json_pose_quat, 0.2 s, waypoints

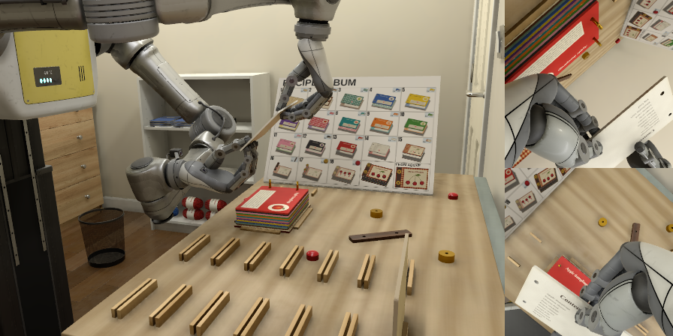R 640 47 1079, -71 0 -71, 70 12 -70, 0, tips 17 41 134, 25 56 136, 7 56 135, -12 54 131. L 573 7 1012, 71 3 71, -69 -18 70, 0, tips 17 -42 134, 25 -57 136, 6 -55 135, -11 -53 131. Base. Camera 912 -821 1198, -36 90 -25, 93 36 -4
{"right": {"position": [0.640, 0.047, 1.079], "rotation": [0.285, -0.612, -0.692, 0.254], "gripper": 0.000, "thumb": [0.017, 0.041, 0.134], "index": [0.025, 0.056, 0.136], "middle": [0.007, 0.056, 0.135], "ring": [-0.012, 0.054, 0.131]}, "left": {"position": [0.573, 0.007, 1.012], "rotation": [0.588, 0.287, 0.255, 0.712], "gripper": 0.000, "thumb": [0.017, -0.042, 0.134], "index": [0.025, -0.057, 0.136], "middle": [0.006, -0.055, 0.135], "ring": [-0.011, -0.053, 0.131]}, "base": [0.000, 0.000, 0.000]}

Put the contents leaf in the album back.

{"right": {"position": [0.639, 0.048, 1.079], "rotation": [0.285, -0.613, -0.692, 0.253], "thumb": [0.017, 0.040, 0.134], "index": [0.025, 0.057, 0.136], "middle": [0.007, 0.056, 0.134], "ring": [-0.012, 0.055, 0.131]}, "left": {"rotation": [0.589, 0.287, 0.255, 0.711], "thumb": [0.018, -0.057, 0.128], "index": [0.023, -0.047, 0.131], "middle": [0.006, -0.053, 0.133], "ring": [-0.011, -0.051, 0.130]}}
